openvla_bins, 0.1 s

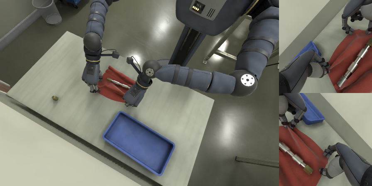R -210 -42 694, -4 36 93, -23 90 -36, 39, tips 15 20 124, 24 74 125, 6 74 125, -10 40 66, -21 39 59. L -44 37 670, -4 35 93, 68 -67 29, 0, tips 15 -39 126, 24 -50 126, 6 -51 126, -10 -43 56, -22 -42 51. Camera 1536, 5 -36 -93

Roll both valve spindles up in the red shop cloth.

128 128 128 128 128 128 86 128 130 128 128 127 128 128 126 128 128 128 128 128 128 128 128 128 128 128 128 128 0 128 128 128 128 128 128 128 128 128 128 128 128 128 128 128
